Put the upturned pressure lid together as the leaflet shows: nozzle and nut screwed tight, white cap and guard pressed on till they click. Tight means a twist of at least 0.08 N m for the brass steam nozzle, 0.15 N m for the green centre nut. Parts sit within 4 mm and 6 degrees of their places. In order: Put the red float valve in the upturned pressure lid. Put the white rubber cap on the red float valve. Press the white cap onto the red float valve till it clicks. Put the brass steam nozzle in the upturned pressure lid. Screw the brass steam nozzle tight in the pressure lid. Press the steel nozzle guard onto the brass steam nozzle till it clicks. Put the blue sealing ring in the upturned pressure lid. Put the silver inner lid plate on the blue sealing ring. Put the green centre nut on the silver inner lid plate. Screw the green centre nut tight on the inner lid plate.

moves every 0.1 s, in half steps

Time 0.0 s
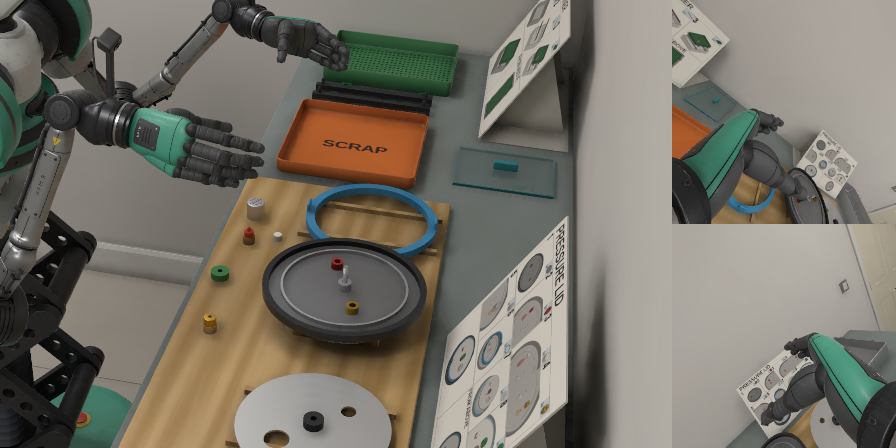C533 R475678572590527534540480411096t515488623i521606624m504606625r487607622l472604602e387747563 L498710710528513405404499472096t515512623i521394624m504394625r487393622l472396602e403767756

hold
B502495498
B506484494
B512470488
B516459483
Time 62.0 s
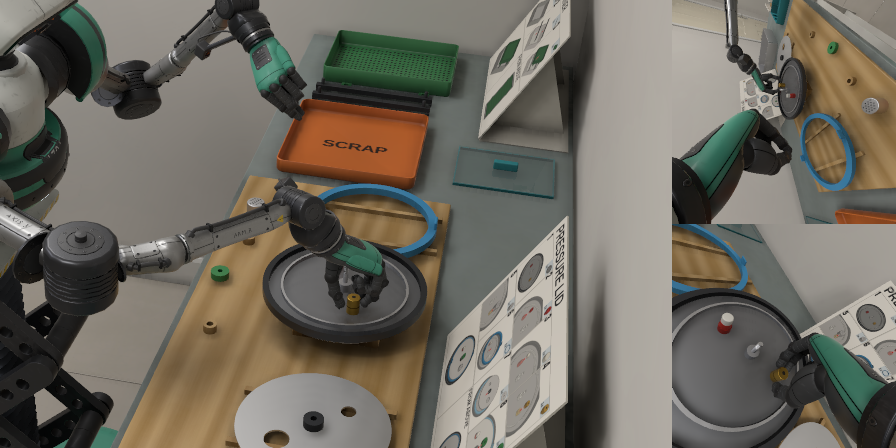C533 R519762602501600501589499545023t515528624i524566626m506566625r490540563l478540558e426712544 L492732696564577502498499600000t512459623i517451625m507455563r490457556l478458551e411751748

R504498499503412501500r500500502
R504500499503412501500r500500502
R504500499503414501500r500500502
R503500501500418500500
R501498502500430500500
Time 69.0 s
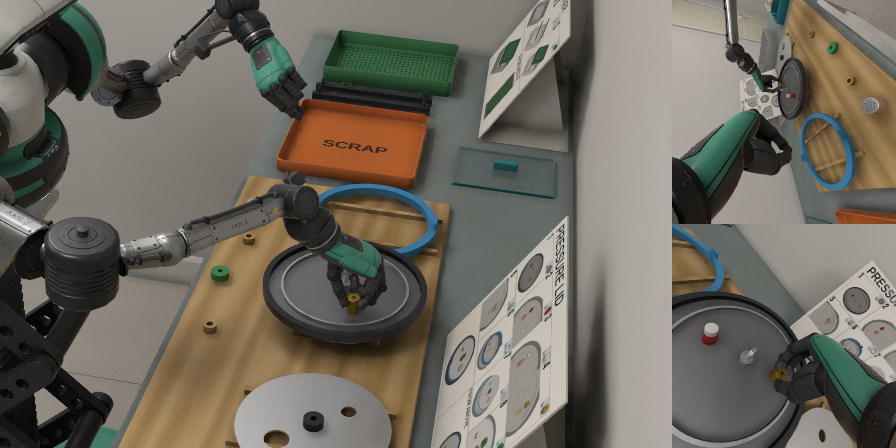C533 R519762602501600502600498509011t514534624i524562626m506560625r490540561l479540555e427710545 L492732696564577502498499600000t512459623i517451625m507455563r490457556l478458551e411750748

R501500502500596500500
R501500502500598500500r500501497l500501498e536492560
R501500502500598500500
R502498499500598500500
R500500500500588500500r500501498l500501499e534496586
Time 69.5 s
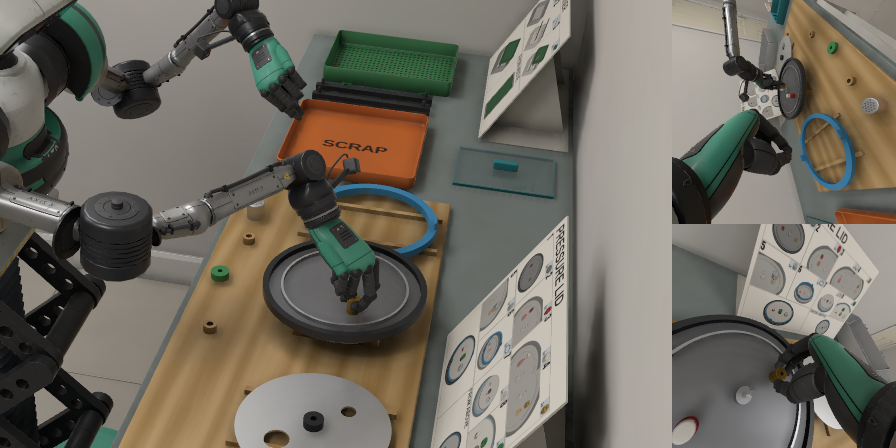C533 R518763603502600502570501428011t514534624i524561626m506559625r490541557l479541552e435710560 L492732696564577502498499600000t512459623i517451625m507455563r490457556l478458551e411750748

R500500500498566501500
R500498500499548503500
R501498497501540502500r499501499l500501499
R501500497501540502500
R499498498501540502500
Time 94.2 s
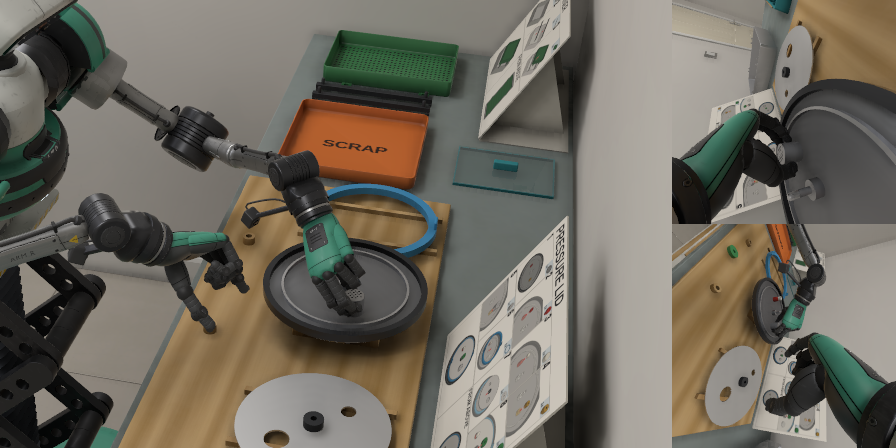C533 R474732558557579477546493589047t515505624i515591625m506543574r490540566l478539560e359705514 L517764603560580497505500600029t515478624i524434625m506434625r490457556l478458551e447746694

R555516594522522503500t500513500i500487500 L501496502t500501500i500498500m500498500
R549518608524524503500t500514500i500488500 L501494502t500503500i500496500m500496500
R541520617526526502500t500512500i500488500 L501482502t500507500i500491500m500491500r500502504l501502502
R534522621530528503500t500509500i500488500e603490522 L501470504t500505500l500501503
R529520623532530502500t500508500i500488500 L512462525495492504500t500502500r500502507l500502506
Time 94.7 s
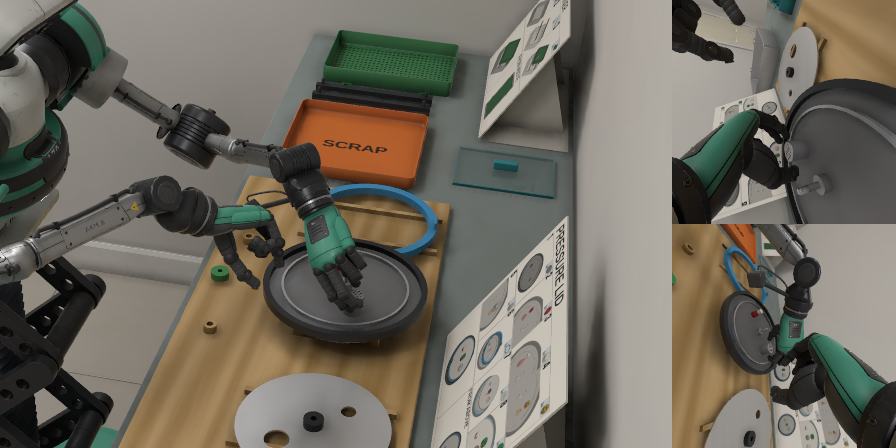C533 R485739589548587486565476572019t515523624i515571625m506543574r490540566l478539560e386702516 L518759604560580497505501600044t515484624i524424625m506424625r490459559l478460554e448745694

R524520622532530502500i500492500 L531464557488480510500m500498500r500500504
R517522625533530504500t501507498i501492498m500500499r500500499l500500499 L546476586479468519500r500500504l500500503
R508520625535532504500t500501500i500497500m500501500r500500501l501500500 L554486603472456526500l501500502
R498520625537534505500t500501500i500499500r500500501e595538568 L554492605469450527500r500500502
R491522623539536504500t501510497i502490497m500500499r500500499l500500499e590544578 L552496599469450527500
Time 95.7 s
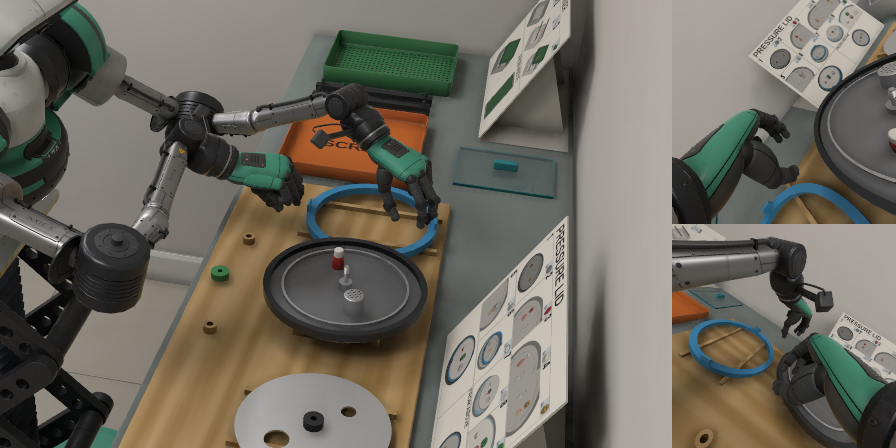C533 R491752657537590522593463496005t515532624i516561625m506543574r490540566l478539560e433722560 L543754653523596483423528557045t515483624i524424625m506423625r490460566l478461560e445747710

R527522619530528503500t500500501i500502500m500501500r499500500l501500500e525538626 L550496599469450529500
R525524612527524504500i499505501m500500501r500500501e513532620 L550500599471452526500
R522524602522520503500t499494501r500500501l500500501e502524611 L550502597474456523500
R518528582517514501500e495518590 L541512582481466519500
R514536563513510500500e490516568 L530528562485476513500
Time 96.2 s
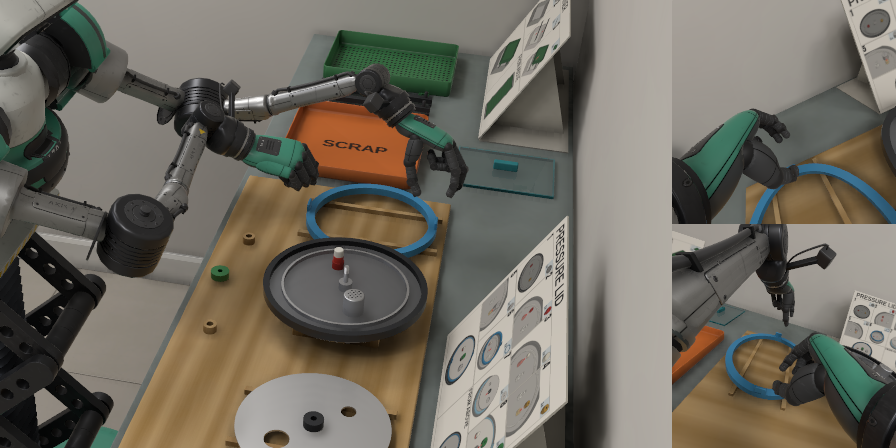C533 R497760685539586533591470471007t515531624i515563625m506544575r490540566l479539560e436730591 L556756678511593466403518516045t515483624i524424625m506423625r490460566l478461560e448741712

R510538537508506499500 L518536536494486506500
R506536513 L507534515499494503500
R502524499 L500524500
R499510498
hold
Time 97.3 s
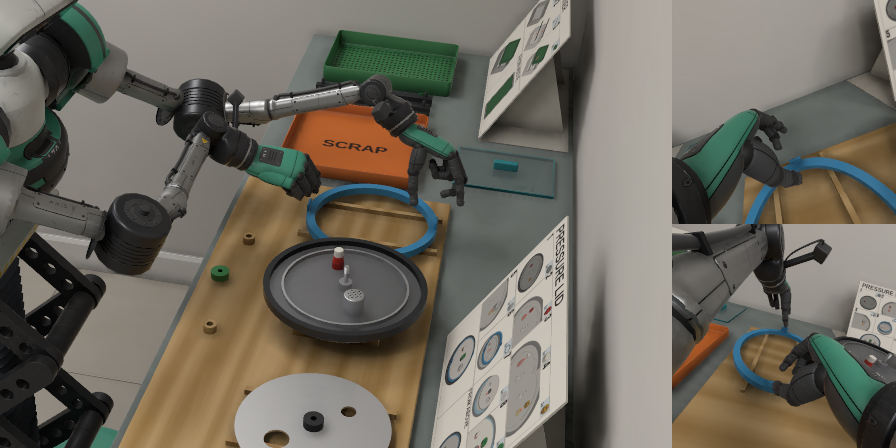C533 R498766688540585534590470469008t515530624i515563625m506544575r490540566l478539560e434733596 L557762681511593465402516512057t515498626i520406627m505446607r490460566l478461560e448742712

Lt500519497i494484496m500517460
Li498493497m501505477
Li498495498m501501491
hold
hold
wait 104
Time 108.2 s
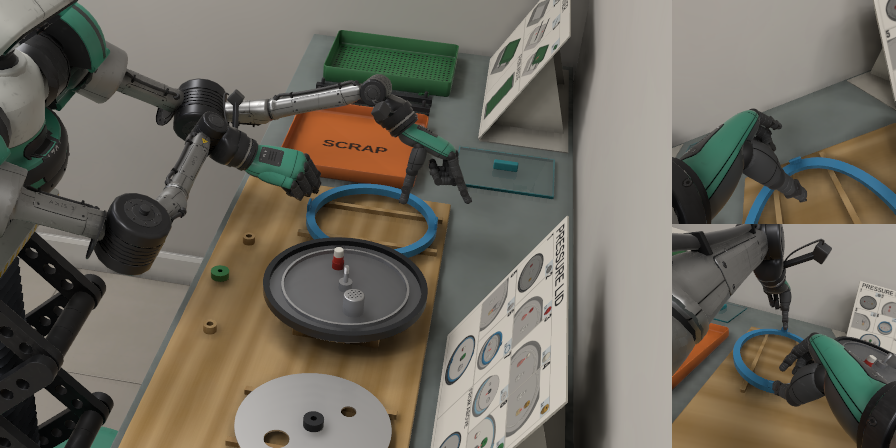C533 R498766688540585534590470469008t515530624i515563625m506544575r490540566l478539560e434733596 L557762681511593465402516512070t515512623i515397625m506457575r490460566l478461560e448742712

R503504501 L500506500t500495501i500501500
R505510503 L501514497t500489502i500507501
R505514503 L501520496499500498500t500485501i500511500
R503514503 L501520496t500487500i500507499
R503514503 L501520496t500490499i500504498
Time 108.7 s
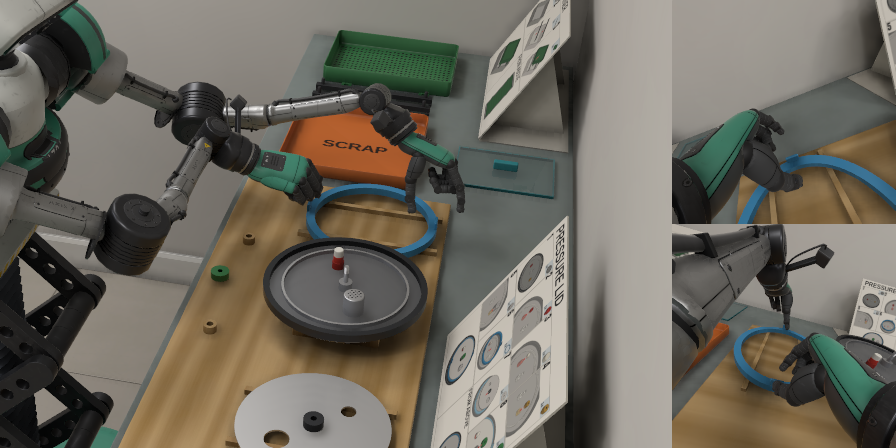C533 R499769689540585534590470469008t515530624i515563625m506544575r490540566l478539560e433734597 L558766680511593464402517512047t515495624i515410626m506457575r490460566l478461560e447743712

R503514501 L501520497t500489500i500506499
R501512502 L499520498t500487500i500512500
R500510500 L499518498t500488500i500513500
R500510500 L500514500t500491500i500512500
R500508500 L500510500499500498500t500492500i500512500
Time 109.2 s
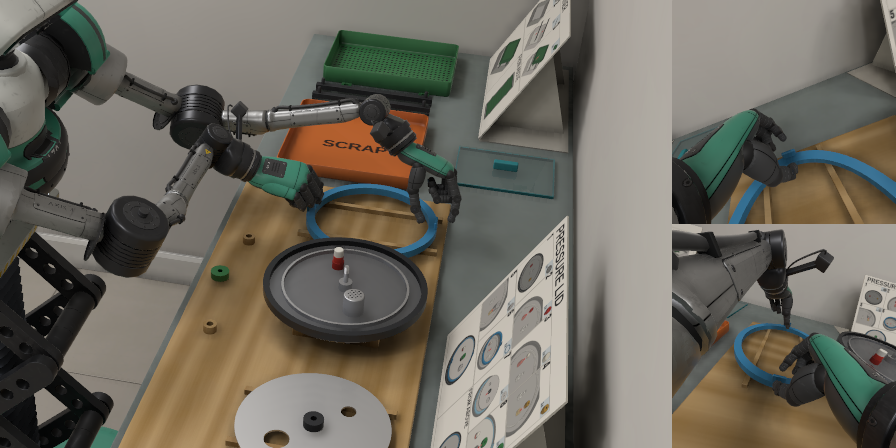C533 R500773689540585534590470469008t515530624i515563625m506544575r490540566l478539560e433735598 L558771680512593464402517511022t515479624i515427625m506457575r490460566l478461560e446744711

R500506500 L499508498t500492500i500512500
R500504500 L499506498t501500500i500501500
R500504500 L500504500t501493498i501508498m500500499r500500499l501500499
R498504501 L500504500t500499500i500503500m500499500r500500501l501500500
Lt500497500r500500501
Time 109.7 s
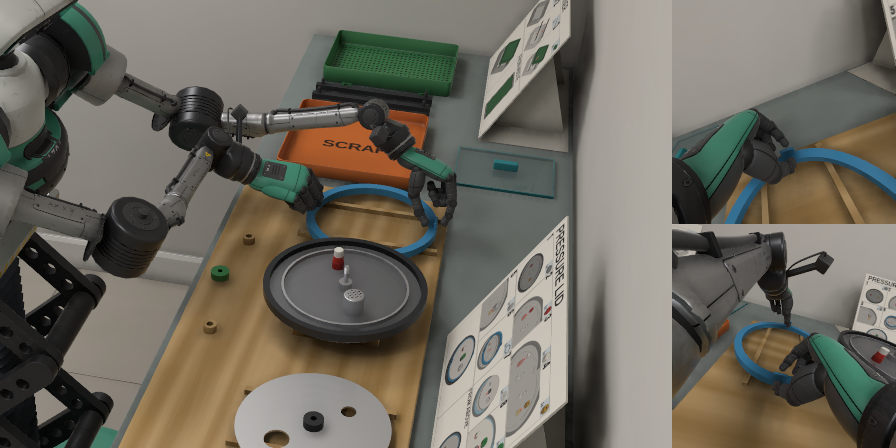C533 R500774689540585534590470469008t515530624i515563625m506544575r490540566l478539560e432736598 L558773680512593464402517512010t515472624i516437625m506456574r490460566l479461559e446745711

Lt499498501
Lt500492498i501508497m500500499r500500499l500500499
Lt500499500i500501500m499500500r500500499l499500500
Ll500500501
Li499496501r500500501l500500501
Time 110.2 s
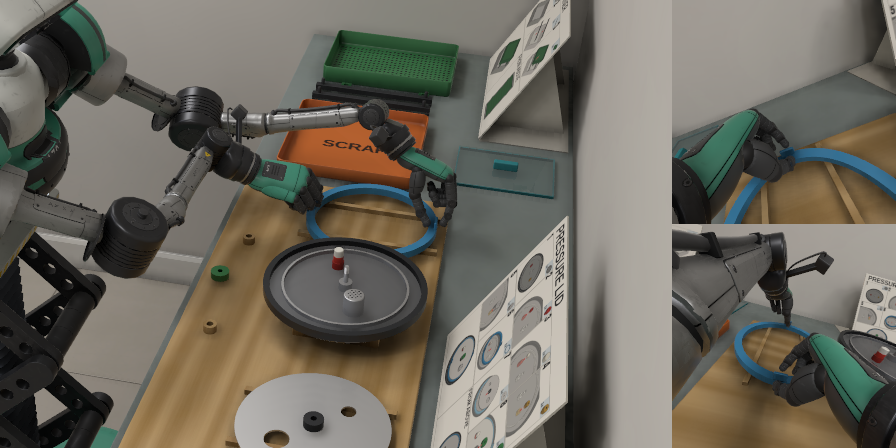C533 R500774689540585534590470469008t515530624i515563625m506544575r490540566l478539560e432736598 L558773680512593464402517511008t515469624i516438625m506456574r490460566l479461560e446745711

Rt500503500i500499500 Lt500499500i500501500
Rt500505500i500497500 Lt500496500i500504500
Rt500505500 Lm501500500
Rt500504500i500496500 Lt500496500i500504500
Rt500504500i500496500 Lt500497500i501504500
Rt500504500i500496500 Lt500497500i501504500
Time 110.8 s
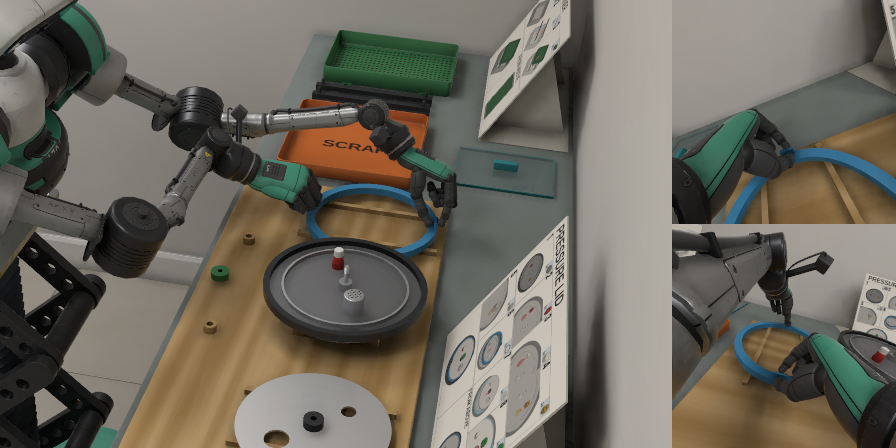C533 R500774689540585534590470469000t515537624i516558625m506543575r490540566l478539560e432736598 L558773680512593464402517511000t515464624i516443625m507456574r490460566l479461560e446745711

Rt500504500i500496500 Lt500497500i500502500
Rt500499500i500496500 Lt500496500i500499500
Rt500502499i500499499 Lt500497499i500505498r500500499l500500499
Rt501508498i501494498m500500498r500500499l500500499 Lt501492497i502510496m500500497r500500497l500500497
Rt501513496i502490496m500500497r500500497l501500497 Lt501488495i502514495l501500497
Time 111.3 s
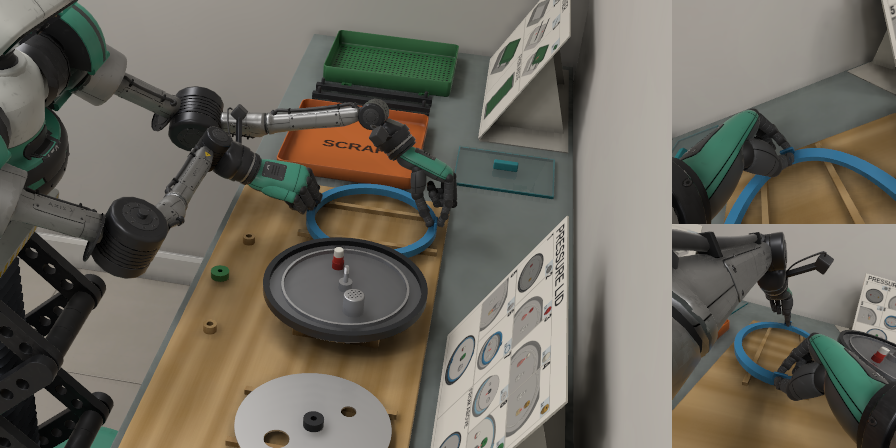C533 R500774689540585534590470469000t515538624i516555625m506544574r490540566l478539559e432736598 L558773680512593464402517511000t515463624i516444625m507456574r490460565l478461559e446745711

Rt501514495i502489495m500500497 Lm500500497r500500497l501499497
Ri502488495m500500497r500500497l501501497 Lm500500497r500500497l501499497
Rm500500497r500500497 Lm500500497r500500497
Ri502488496m500500497l500500498 Lm500500497r500500497l500500498
Rm500500497r500500497l500500498
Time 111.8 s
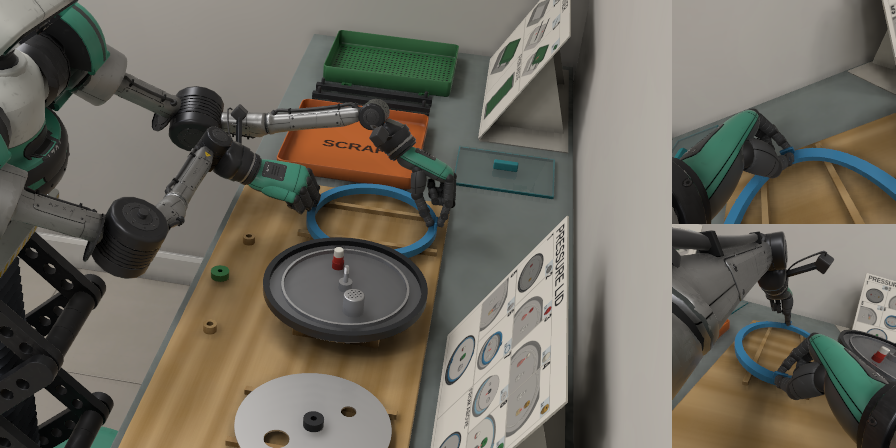C533 R500774689540585534590470469000t515540624i516555625m506544568r490540560l479540555e432736598 L558773680512593464402517511000t515463624i516445625m507456568r490460560l479460554e446745711

Lm500500497r500499497l500500498
Rm500500497r500501497l500501498
Lm500500497l500499498
R499496498m500500497r500501498l500501498 L498496501m500500497r499499499
R499482498e506488498 L498482501
R499462498e510480497 L498464501
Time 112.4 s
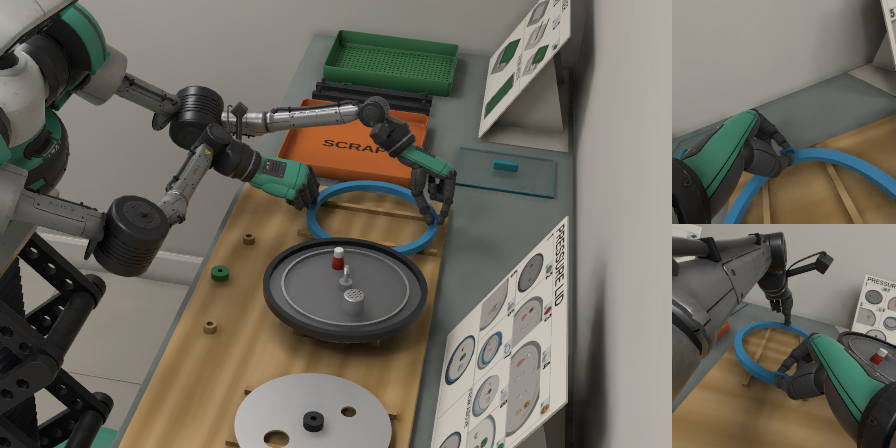C533 R500772689540585534590470469000t515539624i516555625m507544564r490541557l478541552e433735598 L558771680512593464402517511000t515463624i516445625m507456563r490459557l478459552e446745711

R499438496m500501498r500501499e512474492 L499438496m500499499r500499499l500499499
R499422490e517468486 L497420490
R496412474e522448470 L495410477
R490414457r499501499e519458454 L491414459
R486438429 L484438430
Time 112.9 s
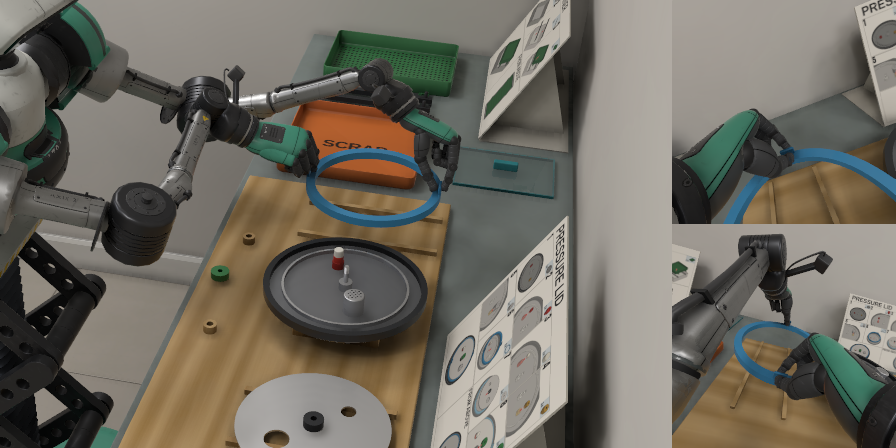C533 R498751682540585535590470469000t515539624i516555625m507545563r490542556l478541551e437725591 L556750673512593464402517511000t515463624i516445625m507455563r490458556l478458551e449739710

R480470405 L479470406
R481488393 L479486395
R481498393e482502397 L479496393
R479502393e474498397 L477500394
R479500393e465500398 L477498394e504496461
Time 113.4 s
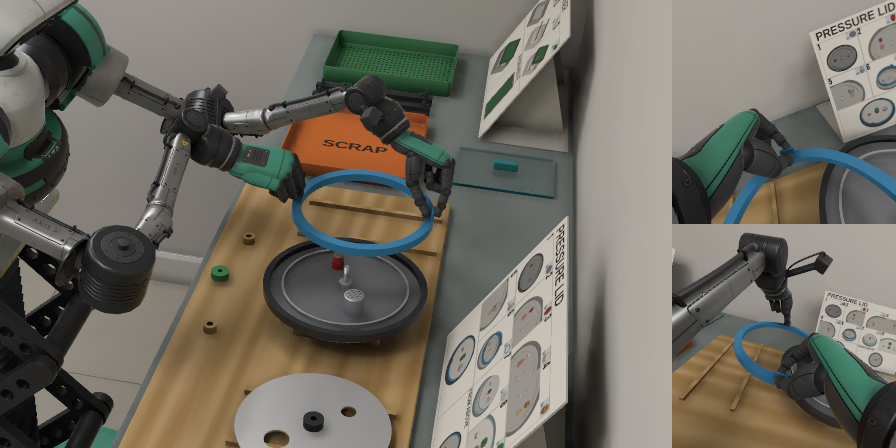C533 R493748654540585535590470469000t515539624i516555625m507545562r490542556l478541551e434726565 L551748644512593464402517512000t515463624i516445625m507455563r490458556l478458551e450741699

R479500393e456500401 L477496394e509482476
R479502395e448496403 L477498396e511478475
R480504397e442494409 L479502400e506484460
R482510405e438494417 L480510405
R487522426 L483522428
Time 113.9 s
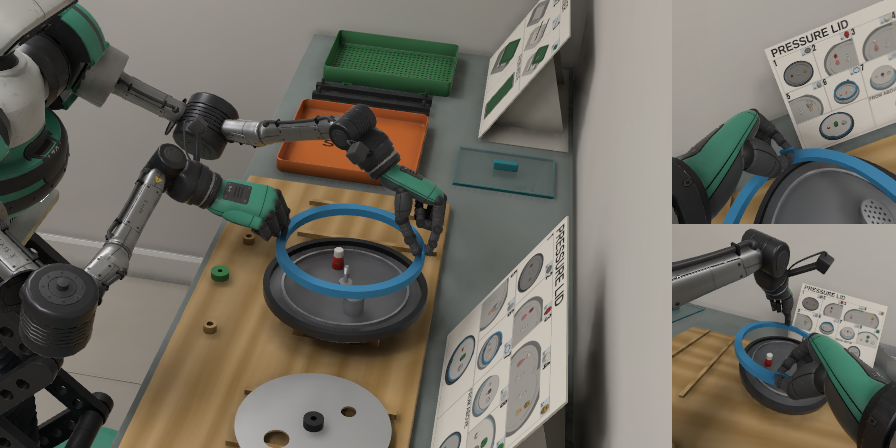C533 R487749627541585534590469469000t515539624i516555625m507545562r490542556l478541551e419725539 L545749617512593464402517512000t515463624i516444625m507455563r490458556l478458551e452737689

R491536452 L489534453
R495536478 L496536480
R500528494 L499526496
R501516497 L499516504
R500508500 L499510503
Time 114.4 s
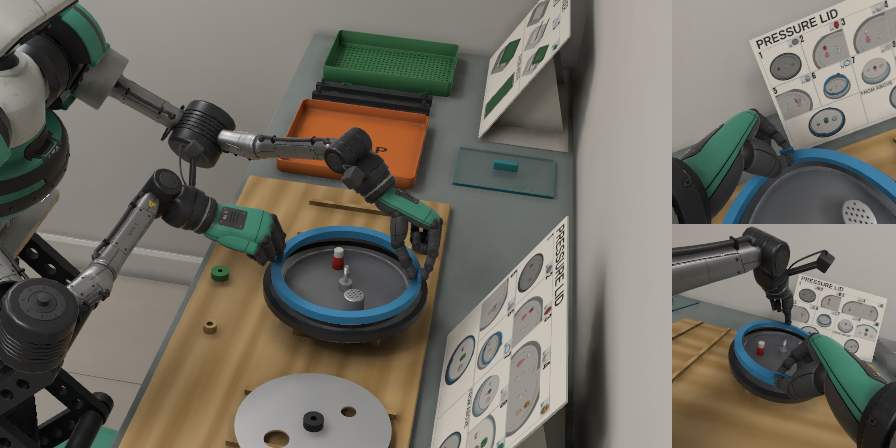C533 R486756623540585534590470469000t515539624i516555625m507545562r490542556l478541551e413728534 L544756613512592464402517512000t515463624i516444625m507455563r490458556l478458551e451739685

R500502500
hold
hold
L501500502
R502500499498500501500 L501502502498500501500
R502502499494500502500 L501504502496500499500
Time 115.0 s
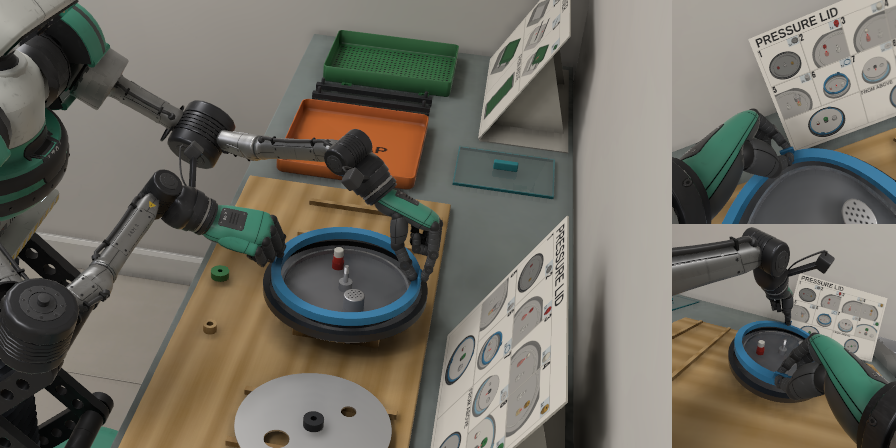C533 R487757622540585534590470469000t515539624i516555625m507545562r490542556l478541551e413728534 L544756613512592463402517512000t515463624i516444625m507455563r490458556l478458551e451739685

R500502500494500502500t502512496r500501500 L499506503494500502500
R500502500496500501500 L499504503494500502500
R500504500 L501506502
R500508500 L501508502t501489497r500499500
R501510502 L498508501
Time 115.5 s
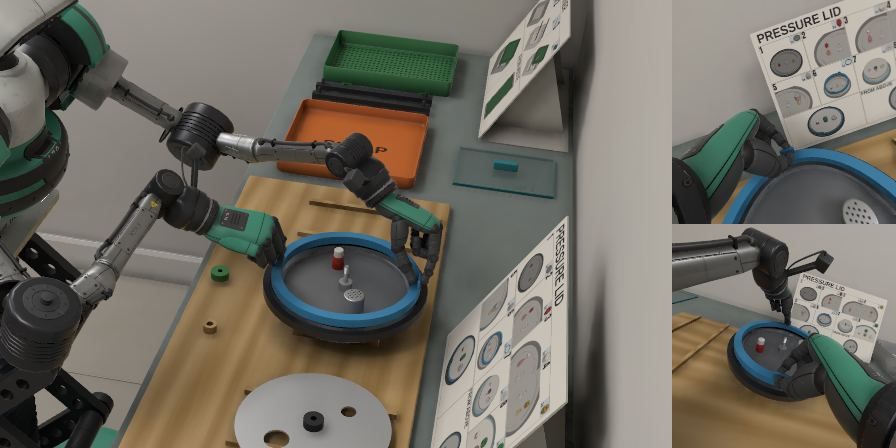C533 R487758622539587531591470470000t515539624i516554625m507545562r490543556l478541551e414728535 L544758613511591460402516511000t515463624i516444625m507455563r490458556l478458551e450740686

R501508502 L498508501
R500508500 L498510501
R499508498 L498510501
R499508498 L500508500
R500508500 L500508500
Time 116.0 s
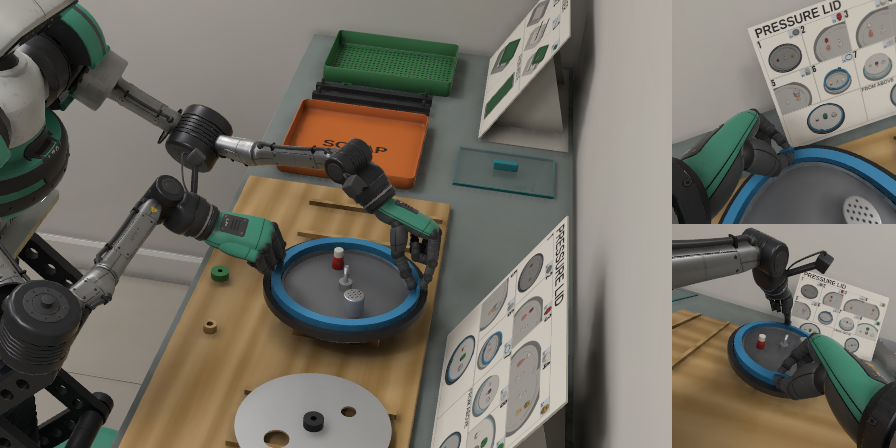C533 R487761622539587531591470470000t515539624i516554625m507545562r490543556l478541551e413729535 L544761613511591460402516511000t515463624i516444625m507455563r490457556l478458551e450741686

R501508502 L498508501
R501506502 L498506501
R500504500 L500504500
hold
hold
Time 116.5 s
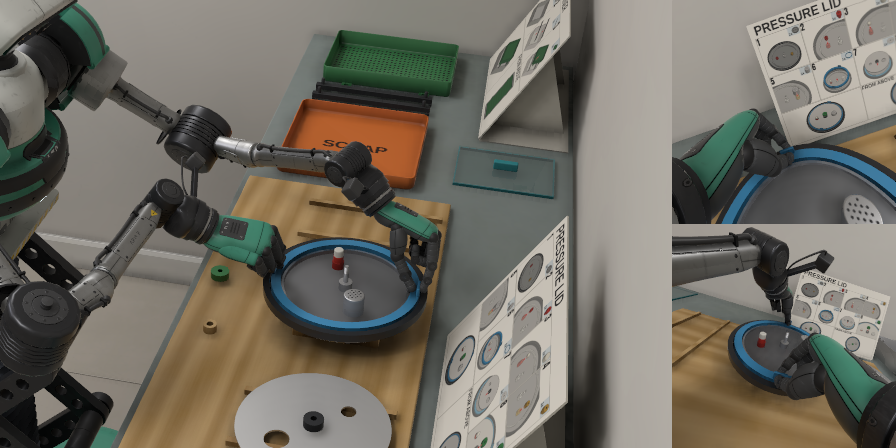C533 R487762622539587531591470470000t515539624i516555625m507545562r490543556l478541551e413730535 L544762613511591460402517511000t515462624i516444626m507455563r490457556l478458551e449742686

Rt501506498i501494498 L500502500t501495498i501507498
R502500499t500499500i500499500 Lt499500500i500501500
R502498499i500501500 L500500500t500501500i500499500
R500498500t500499500i500502500 Lt500502500i500499499
R500496500t500499500i500502500 L500496500t500503500i500498499
R500492500t500498500i499503500e502492499 L499492503t500504500i499497500
R500480500t500491500i499508500m500499504r500498503l500499502e506484498 L499476503t500505500i499495500m500502503r500502503l500502503
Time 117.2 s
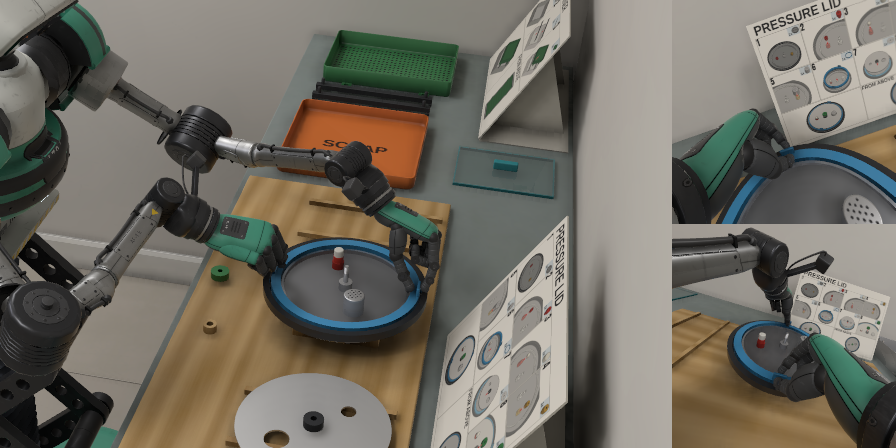C533 R487762622539587531591470470001t515536624i516557625m507545562r490543556l478541551e413730535 L544762613511591460402517511003t515466624i516441625m507455563r490457556l478458551e449742686

R501468496498500501500t500485500i499514500r500497504l501497503 L495462506500502500500m500501504r500503504l500501503
R507462468488496502500t500486500i499514500m500499508r500498507l501498505 L485448526506510494500m499501507r500502506l501502505e510490539
R516462438478490503500m500500505 L470438551515518487500l501500503e509490575
R522474411464484507500i500504500m500501504r500500504l501500503 L451440576522528483500m500500503r500501503l500500503e497500597
R527488393454478508500m500500504l500500502 L437448593529538478500m500500502r500500502l500500502e486506609
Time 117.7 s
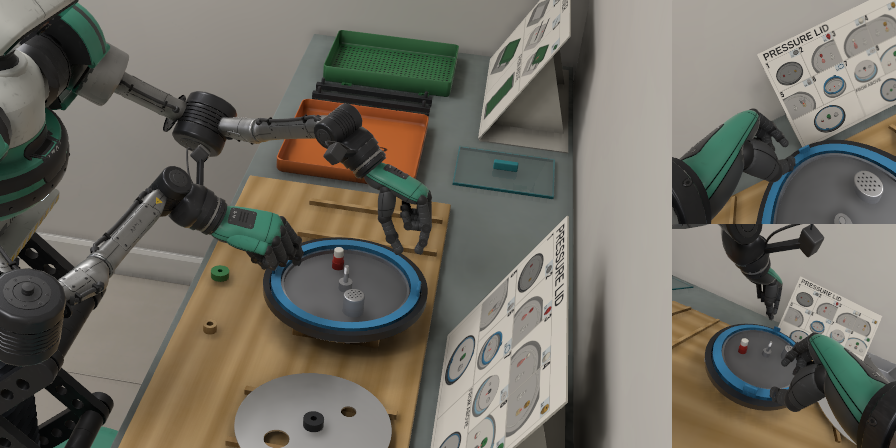C533 R490753610535592519593468482024t515520624i515573625m507544571r490540564l479539557e410720529 L538748624515594468406523525008t515469624i515437625m506456570r490460563l478460556e451740700

R529496386447474511500r500500502l500500502 L434458603534544475500i500501500m500500502r500500502e476504617
R528500388443474512500 L433466605535548472500m500500502r500500502l500500501e468496617
R528500390442474510500 L432472603537550471500m500500502r500500502l500500501e459488616
R528500390442472510500r500500501 L432480601537550471500m500500502e452480612
R528502388442472510500 L433484601537550471500m500500502
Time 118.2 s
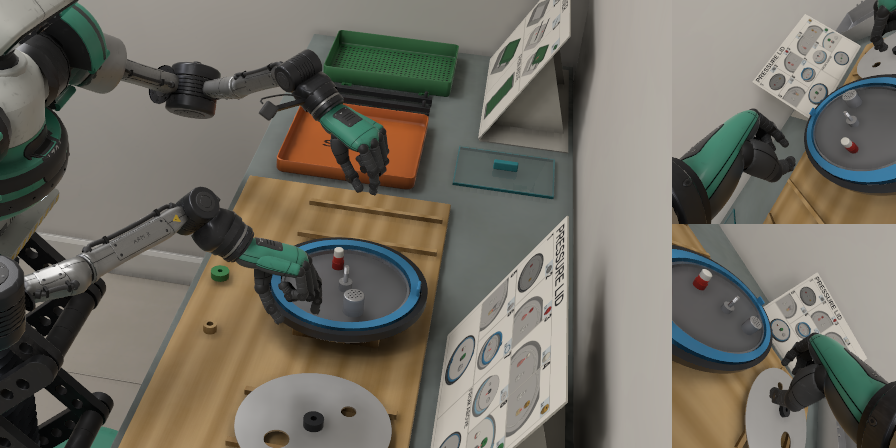C533 R497753577527594478595477521024t515519624i515574625m507544574r490540566l478539559e401710522 L520740652532594490434530569007t515469624i515437625m506457573r490460566l478460558e441739731

R526506389444474509500 L433486601537548471500l501501501
R522520398452478507500 L431486606538548473500
R520534416460482506500 L431486606538548473500
R513546448471486503500 L440488595531540478500
R505550477482490502500 L448490581524532482500
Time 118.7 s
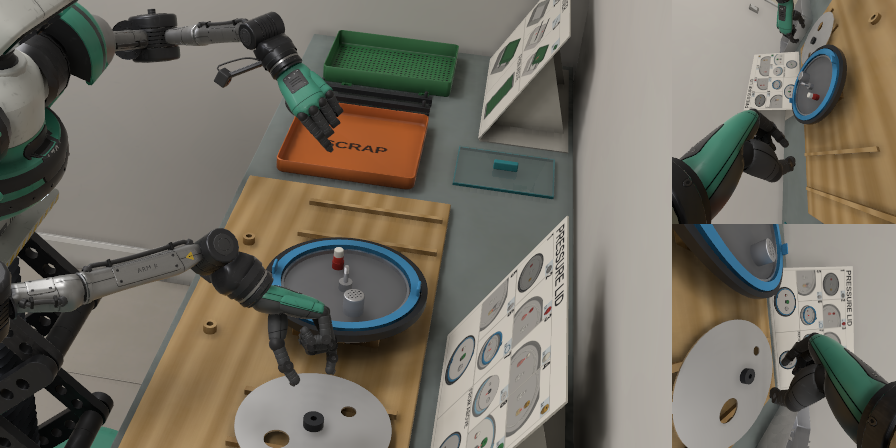C533 R503759552529580447590497544024t515519624i515574625m507544574r490540566l478539559e398709520 L503736680554584501476514596007t515469624i515437625m507457574r490460566l479461559e418724759

R501546491488496502500 L454492567519526486500
R499536498 L462492552515522489500e419332530
R500528500e503504501 L468492544514518491500e431364507
R500518500 L474490544510512493500
L480494536507508496500
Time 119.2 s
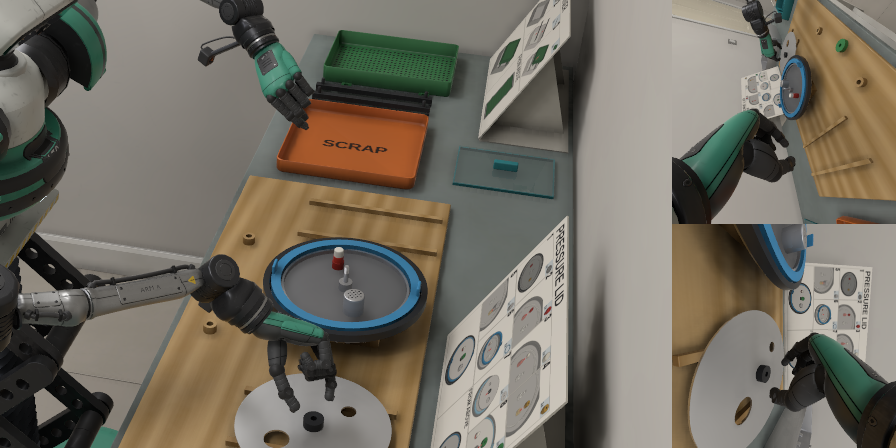C533 R503769551529577443589500546024t515519624i515574625m507544574r490540566l478539559e399712521 L494733694563578502495502600007t515469624i515437625m507457574r490460566l479461559e397689766

L488498523504506499500
L495500510
R500500500
hold
hold
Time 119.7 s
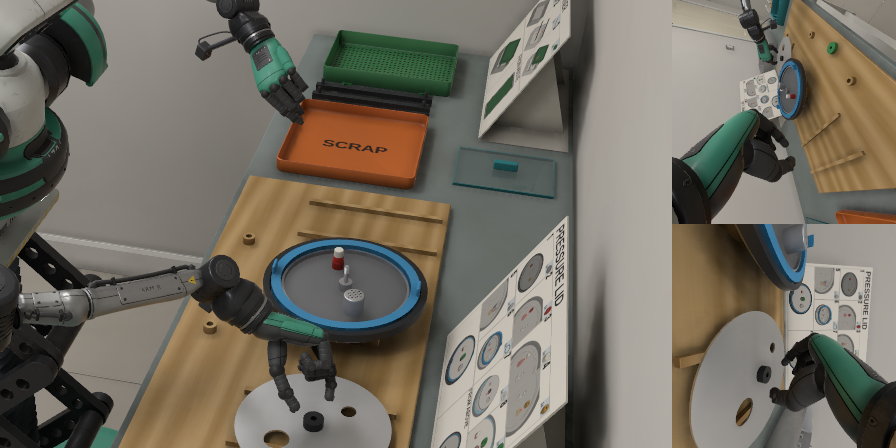C533 R503769551529577444589500546024t515519624i515574625m507544574r490540566l478539559e399712521 L492733697563577502497500600007t515469624i515437625m507457574r490460566l479461559e394687766

hold
R503514495500498500500
R505528490
R506530492
R503524497501500497500
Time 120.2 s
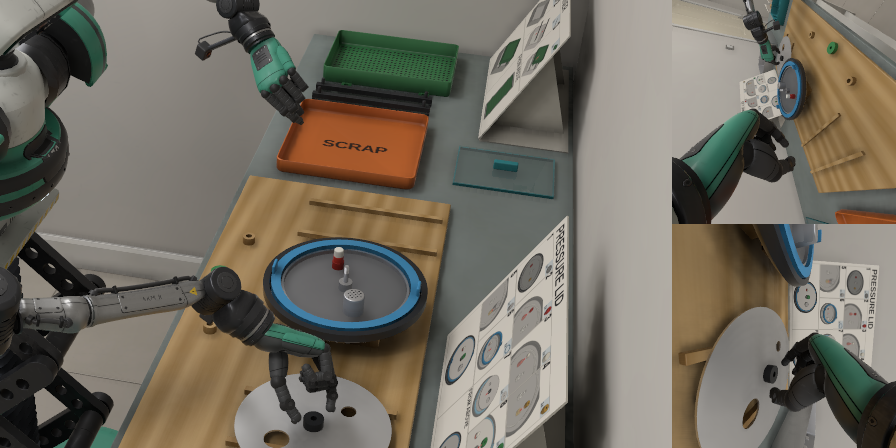C533 R504773549530577444589500547024t515519624i515574625m507544574r490540566l478539559e399714521 L492733697563577502497500600007t515469624i515437625m507457574r490460566l479461559e394687766

R500520500
R499512498
R500506500
R500502500
hold
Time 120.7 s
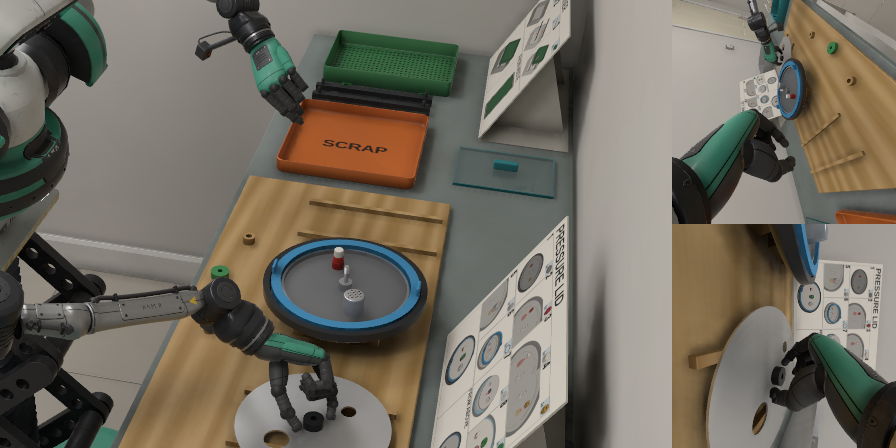C533 R504777549530577444589499547024t515519624i515574625m507544574r490540566l478539559e399715522 L492733697563577502497500600007t515469624i515437625m507457574r490460566l479461559e394687766

hold
Rt500505500i500495500
hold
Rt500505500i500495500
Rt500504500i500495500
Rt500504500i500495500
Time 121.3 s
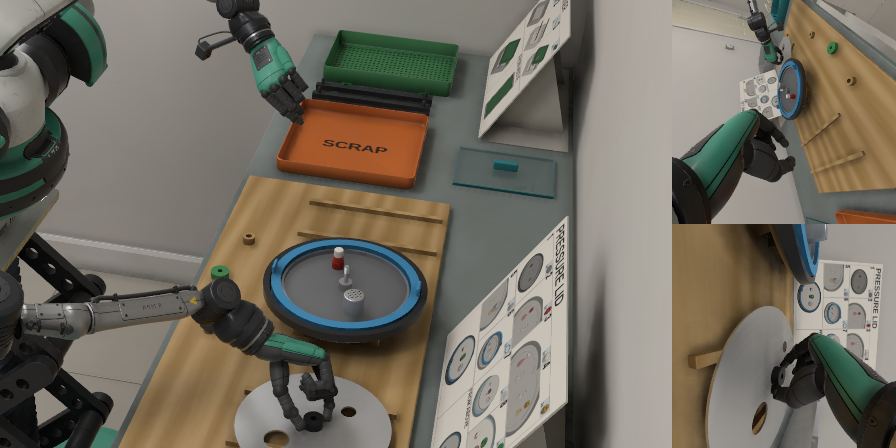C533 R504777549530577444589499546015t515526625i515567626m507544574r490540566l478539559e399715522 L492733697563577502497500600007t515469624i515437625m507457574r490460566l479461559e394687766

Rt500504500i500495500
Rt500503499i500497499
Rt501510497i501490497m500500498r500500498l500500499
Rt502517495i503484495m500500497r500500497l501500497
Rt502518495i503482494m500500497r500500497
Rt502518495m500500497r500500497l501501497
Rm500500497r500500497
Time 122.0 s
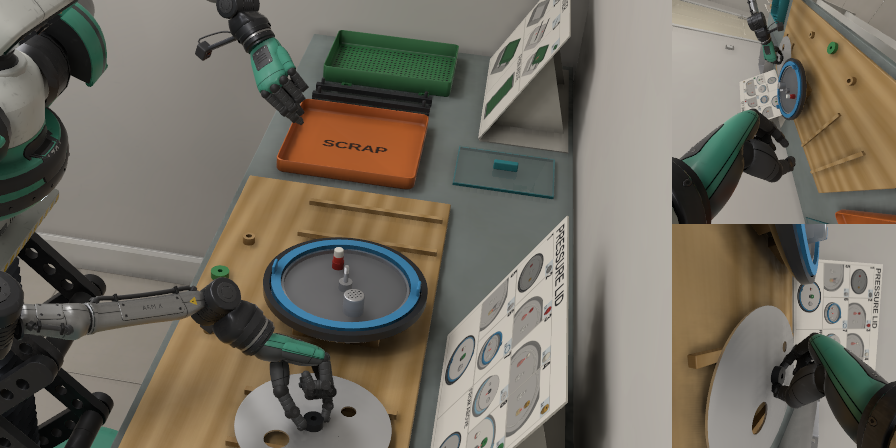C533 R504777549531577444589499547012t515527624i516565625m507544570r490540562l479540555e399715522 L492733697563577502497500600007t515469624i515437625m507457574r490460566l479461559e394687766

Rm500500497r500500497l500501498
Rm500500497r500500497l500500498
hold
Rm500500497r500501497l500501498
hold
R498490501m500500497
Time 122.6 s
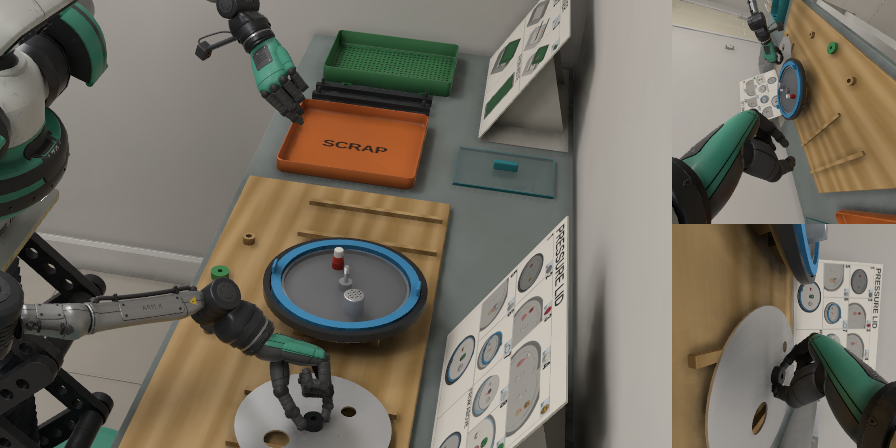C533 R504777549530577444589499547012t515527624i515565625m507544565r490541557l478541552e399715522 L492733697563577502497500600007t515469624i515437625m507457574r490460566l479461559e394687766

R498476501m500501498r500501499l500501499
R502454506500496500500
R502434518500488500500
R503420535500478500500t500518495r500501499e494464494
R504416547500466500500
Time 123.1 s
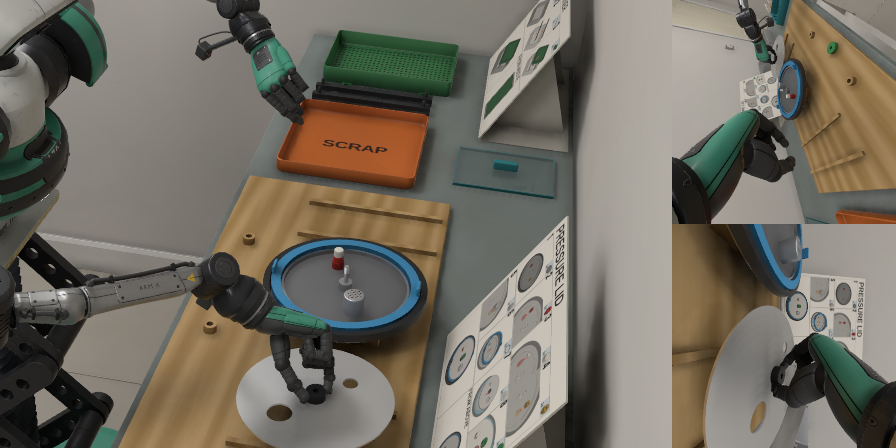C533 R505764553536577447584498554012t516528624i515565625m507545563r490542556l478542551e398710520 L492733697563577502497500600007t515469624i515437625m507457574r490460566l479461559e394687766

R506422559500458500500
R508434571500454500500
R510452583501450502500
R511474589501448502500
R513488593500448500500
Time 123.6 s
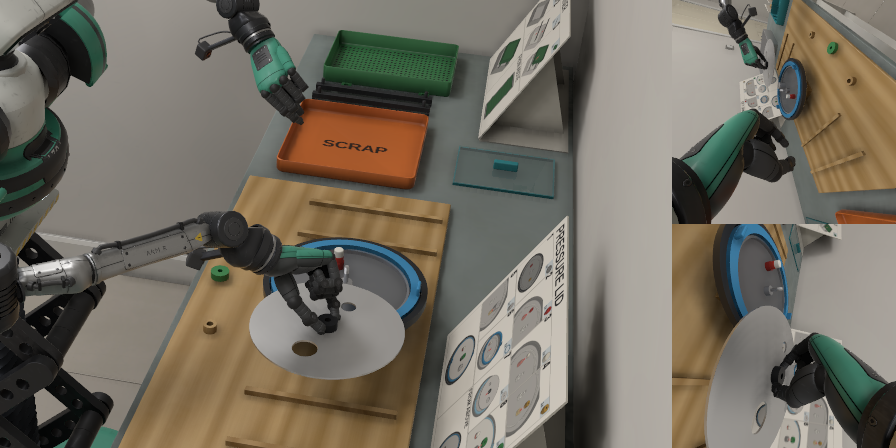C533 R508748574555577467553498585012t515528624i515565625m507545563r490542556l478542551e401704522 L492733697563577502497500600007t515469624i515437625m507457574r490460566l479461559e394687766

R513496593500448500500e541494525
R513498594502448499500e548498531
R514498596502450499500
R513500594502452499500
R515498592500458500500
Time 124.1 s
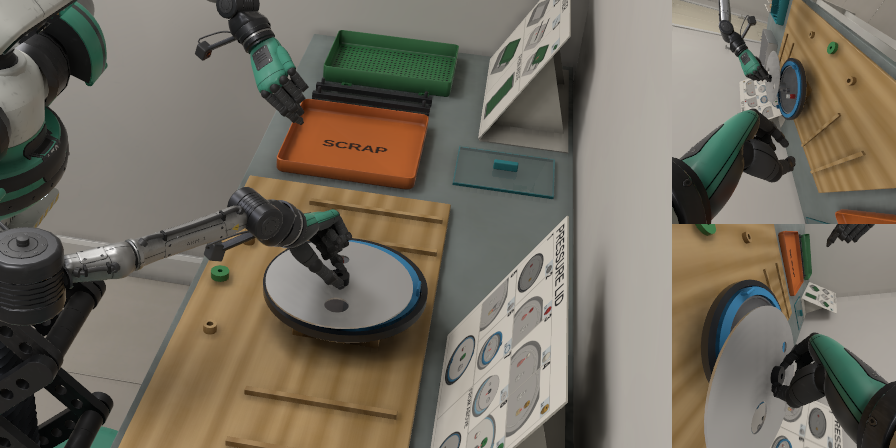C533 R513748601565576496509498600012t515528624i515565625m507545563r490542556l478542551e414706531 L492733697563577502497500600007t515469624i515437625m507457574r490460566l479461559e394687766

R513500582499466498500
R509504568501474497500
R504510547502482499500
R503514522e513504515
R500514506e506500505
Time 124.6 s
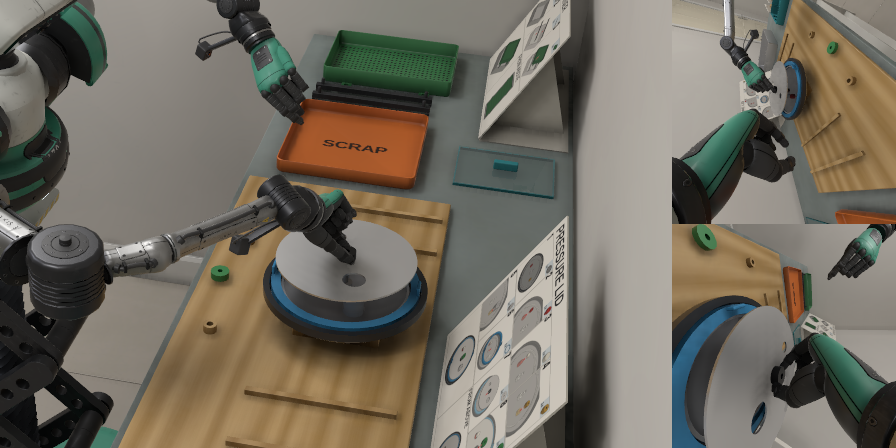C533 R516750617565576509488498599012t515528624i515565625m507545563r490542556l478542551e423710540 L492733697563577502497500600007t515469624i515437625m507457574r490460566l479461559e394687766

R499506503
R498502501
hold
hold
hold
R500500500500498500500
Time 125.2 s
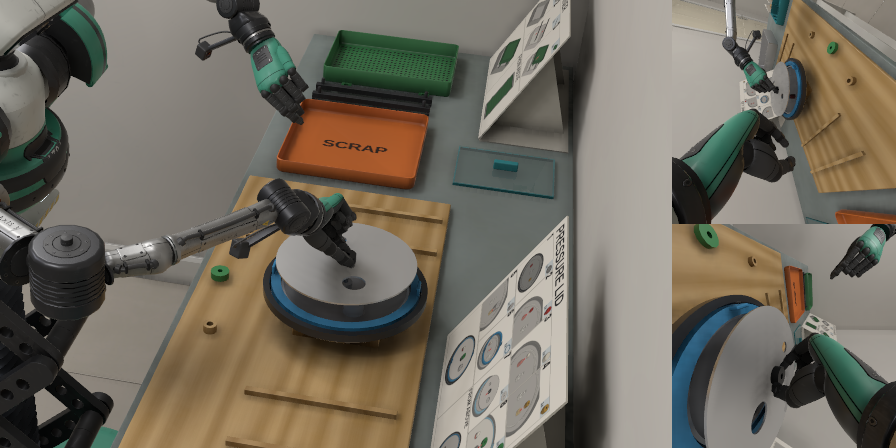C533 R516751617565576509488498599012t515528624i515565625m507545563r490542556l478542551e423710540 L492733697563577502497500600007t515469624i515437625m507457574r490460566l479461559e394687766

R502500499501496502500
R502502499
R500506500499500503500
R498508501
R498506501500500500500
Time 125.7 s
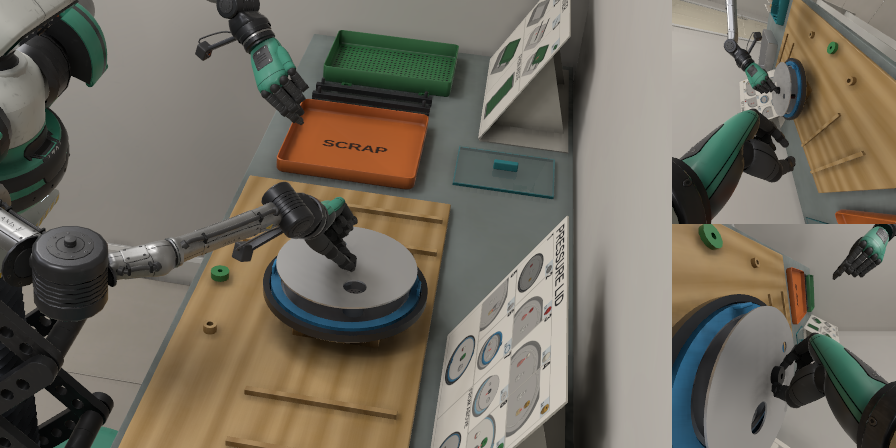C533 R516753617563577510487498599012t515528624i515565625m507545563r490542556l478542551e424711541 L492733697563577502497500600007t515469624i515437625m507457574r490460566l479461559e394687766

R499508498
R499508498
R500508500
R498508501
R498508501
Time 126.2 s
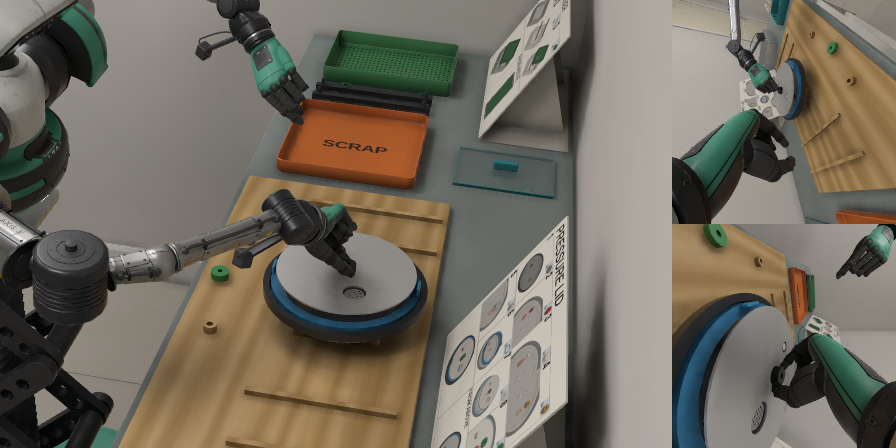C533 R516756617563577510487498599012t515528624i515565625m507545563r490542556l478542551e423713541 L492733697563577502497500600007t515469624i515437625m507457574r490460566l479461559e394687766

R498508501
R500508500
R500508500
R498508501
R498508501
